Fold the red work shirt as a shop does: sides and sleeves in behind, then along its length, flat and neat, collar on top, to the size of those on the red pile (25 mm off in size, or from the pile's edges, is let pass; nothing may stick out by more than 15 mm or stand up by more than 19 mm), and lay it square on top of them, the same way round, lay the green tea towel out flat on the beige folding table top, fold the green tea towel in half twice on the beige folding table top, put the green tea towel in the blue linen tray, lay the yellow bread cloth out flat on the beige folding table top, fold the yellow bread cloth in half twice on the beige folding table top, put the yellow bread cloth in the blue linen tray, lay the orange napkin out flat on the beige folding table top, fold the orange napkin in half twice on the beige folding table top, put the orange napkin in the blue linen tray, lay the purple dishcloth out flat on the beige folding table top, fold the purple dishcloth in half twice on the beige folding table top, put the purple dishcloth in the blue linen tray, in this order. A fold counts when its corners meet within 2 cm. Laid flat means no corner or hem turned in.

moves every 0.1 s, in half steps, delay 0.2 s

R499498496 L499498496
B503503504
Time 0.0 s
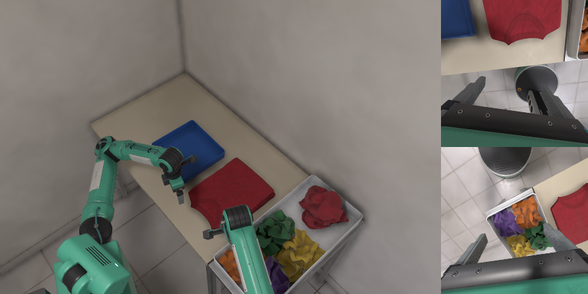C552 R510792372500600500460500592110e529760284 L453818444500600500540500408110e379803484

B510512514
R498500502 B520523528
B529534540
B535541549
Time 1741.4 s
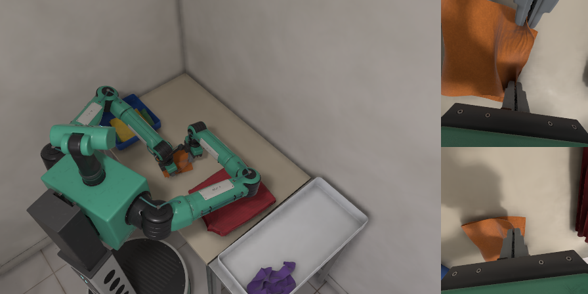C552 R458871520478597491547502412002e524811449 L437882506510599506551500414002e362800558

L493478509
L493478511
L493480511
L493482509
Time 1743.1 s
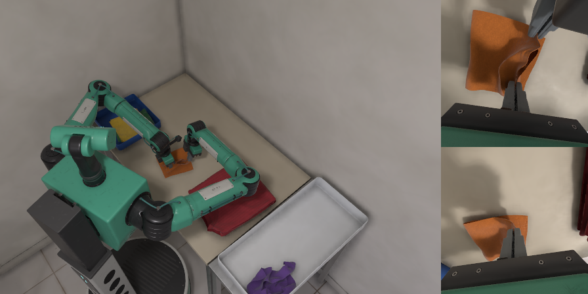C552 R457871522478597491546502411002e522811451 L434873513511599506549500413002e354792560

R477484535501504494500 L478478531502510498500
R477482535501502494500 L478478533502510498500
R479480537501502496500 L478476533502508498500
R481480537502502498500 L478476531
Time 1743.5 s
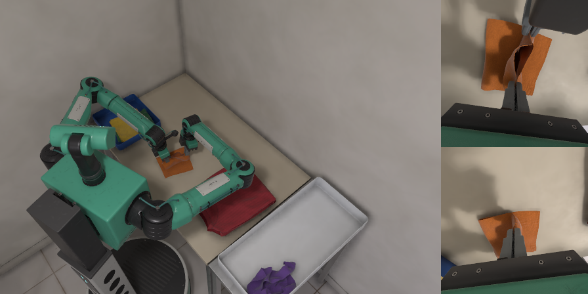C552 R453868529482598492544501410002e517808459 L430869520513599506543500410002e346789561

R483478535 L482476531500502500500
R483476535502500500500 L485476534
R483476535 L485476534
R483478535 L483476535
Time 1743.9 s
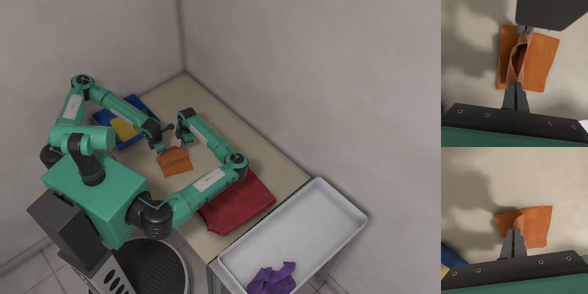C552 R448864538484598493544500410002e510805467 L425864528514599506540500408002e335785562

R483480537 L483480537
R483484539 L481484539
R483488539 L481490539
R483492539 L483492539
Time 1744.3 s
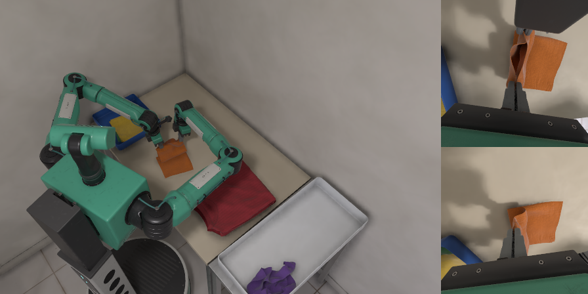C552 R445860545484598493544501410002e506803472 L422860535514599506540500408002e329783561

R485494534 L485494534
R486496528 L486496530
R491496519 L491496521
R495498511 L495498511
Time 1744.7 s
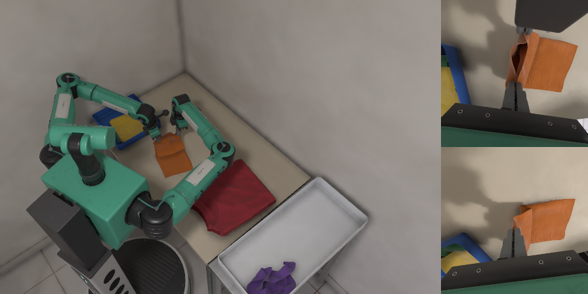C552 R441858555484598493544501410002e497802478 L418858544514599506540500408002e321783561

R499498504 L498498502
hold
hold
hold
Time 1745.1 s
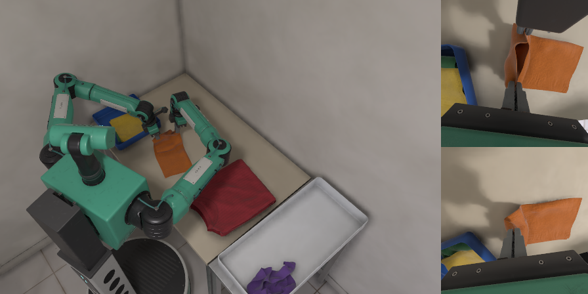C552 R440858557484599493544501410002e495802480 L417858547514599506540500408002e320783560

hold
R501498496
R503496495 L501498496
hold
hold
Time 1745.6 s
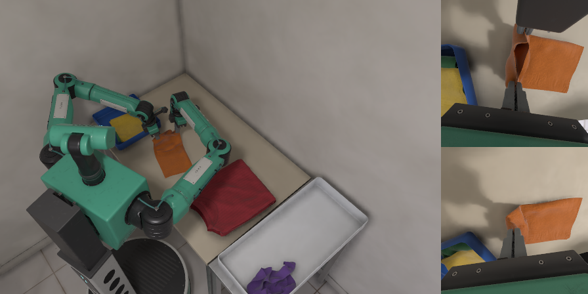C552 R440858557484599493544501410002e495802480 L417858547514599506540500408002e320783560

R499498496
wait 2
R500498498 L500498500
R498498502 L498496502
R495498507 L497496506
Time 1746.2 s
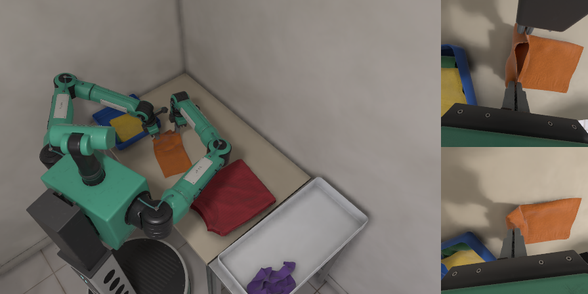C552 R440858557484599493544501410002e495801479 L417858546514599506540500408002e320783560

R493496511 L493496511
R494496515 L492498515
R492496517 L490496517
R491498519 L491498519
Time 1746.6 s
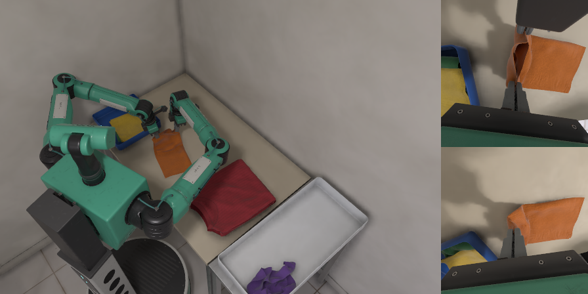C552 R439858560484598493544501410002e492801481 L415858549514599506540500408002e318783560

R493498519 L490498517e492494499
R492500517 L492500515
R494502513 L494500513
R495502507 L495502509
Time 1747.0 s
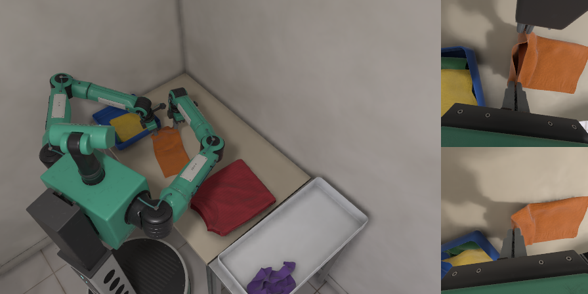C552 R438858564484598493544501410002e488800484 L414858553514599506540500408002e316783560

R499498504 L497498505
L500498500
hold
hold
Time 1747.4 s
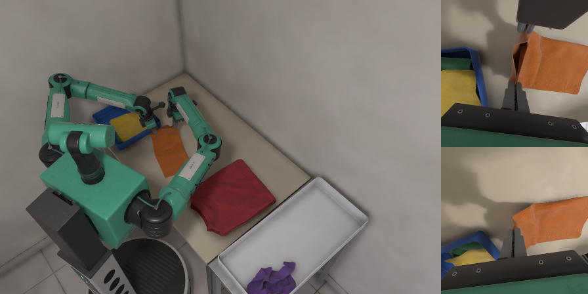C552 R437858566484598493544501410002e485800485 L413858555514599506540500408002e315782559

hold
R501496496 L501496494
R503494492 L503494492
R506490485 L504490487
R509488479 L505488481
R511484474 L509486477
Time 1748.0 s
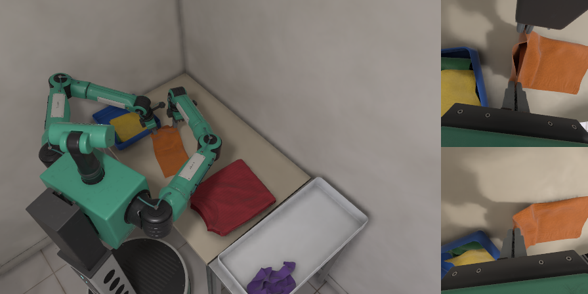C552 R437858566484599493544501410002e486800485 L413858555514599506540500408002e315782560

R510484472 L511484474
R512484470 L510484472
R512488468 L510486470
R512488468 L512488470
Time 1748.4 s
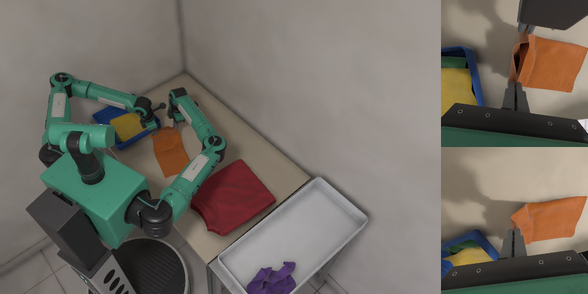C552 R439855561484599494544501410002e492799481 L415855550514599506540500408002e317781560

R512490470 L514490468
R512492470 L512494468
R514496468 L512496470
R512502470502500502500 L512500470502502502500
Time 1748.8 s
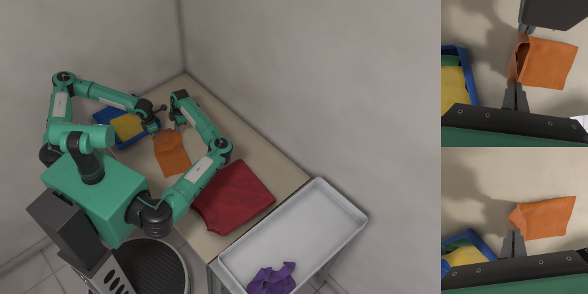C552 R441853555484599494544501410002e498798477 L417853544514599506540500408002e321780561

R512506472504500501500 L512506470506504503500
R512510472506500503500 L512512472509504505500
R512512472509500505500 L513514474511506505500
R511516474511500505500 L511516474511506505500
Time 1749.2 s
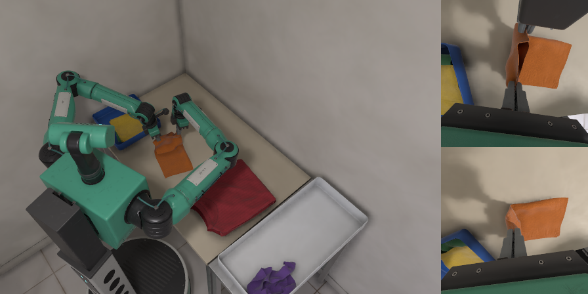C552 R443854550484599495544503410002e503799474 L419854539513599508539502408002e325780561

R511518476511500505500 L511518474511506505500
R509520475509500505500 L511518474511504505500
R511520474509500505500 L509518475509504505500
R509520477 L509518477e536504499
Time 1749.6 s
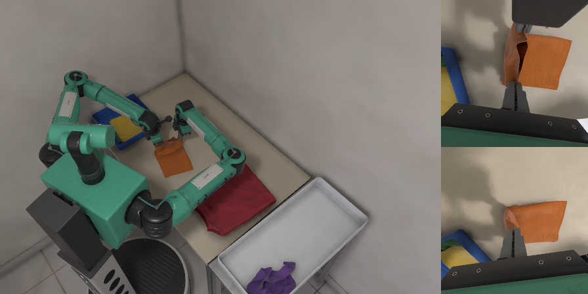C552 R446858544480598503543511411002e511803466 L422858534510598516534511407002e336781562

R509520477 L509520477
R509520477 L509522479
R509522477 L509522477
R509522477 L509520477
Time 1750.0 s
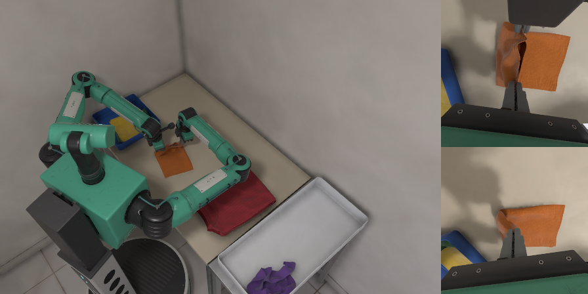C552 R448862540479598506543515411002e515805462 L424862530509598519533515407002e341782562

R509520477 L509520477
R507518479 L507518479
R506516483 L506516483
R504510487 L504510487
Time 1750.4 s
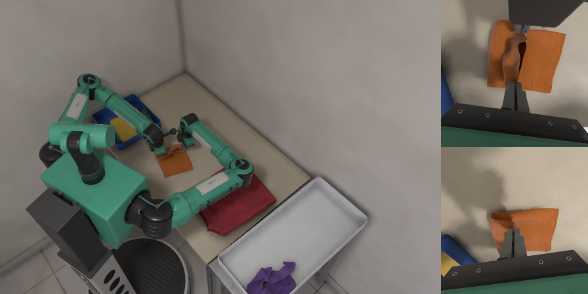C552 R450867535479598506543515411002e518808457 L426867525509598518533515407002e347786561

R501506492 L501506492502500500500
hold
R500500498
L500498498
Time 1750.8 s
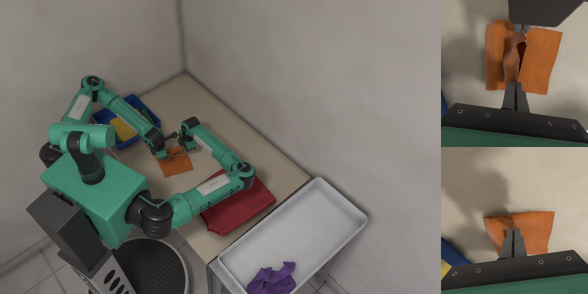C552 R451870533479598505543515411002e519809456 L427869523509598519533515407002e349787561

R500498498
hold
L500498498
hold
R498498498
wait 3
R499498496502500500500 L499500496
R501500494 L501502494502500502500
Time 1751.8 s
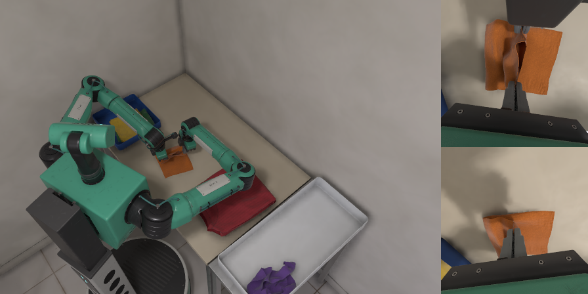C552 R451870533479598505543515411002e519809456 L427869523509598519533515407002e349787561

R503504490504500501500 L503504492506502503500
R504508487508500503500 L504506487508502503500
R508510483511500505500 L506508483508502503500
R507510481511500507500 L505510481511502505500
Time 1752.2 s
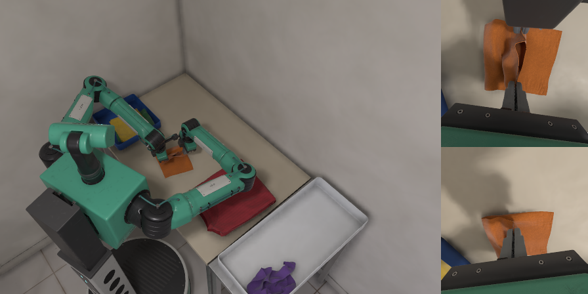C552 R451870532478597508543517411002e519810455 L427870522508597522532518407002e351787561

R507510481511500507500 L506510483511500507500
R507512481511500505500 L506510483511500505500
R505510481508500503500 L506510483508502503500
R505510481 L505512481
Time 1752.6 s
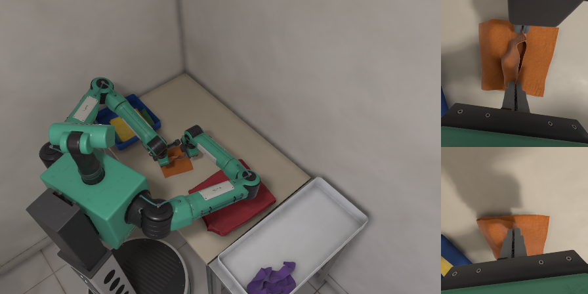C552 R453873528474595516542526413002e524813446 L429873518504596529531527409002e361789559

R506512483 L505512481502500502500
R506514483 L504512483
R504510483 L504512483
R504508485 L504510485
